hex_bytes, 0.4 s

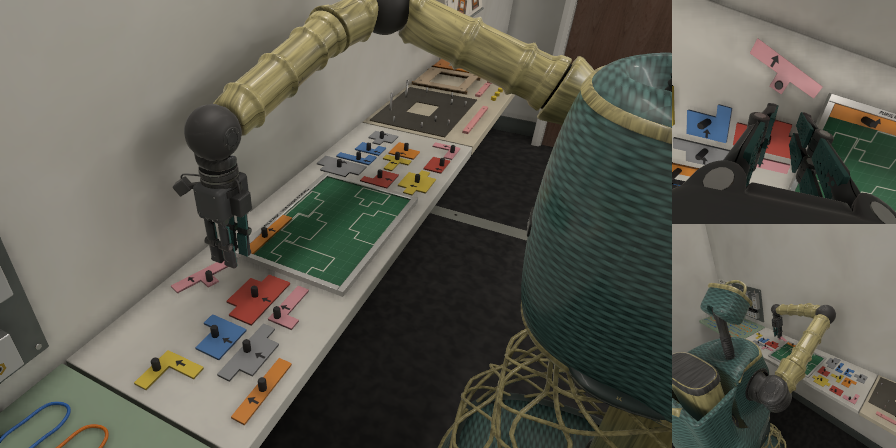R -188 577 750, 1 100 1, 48 -1 88, 28. Camera 657, 0 57 82, 100 -1 0

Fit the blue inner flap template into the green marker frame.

69D3B58388008007FEC0B
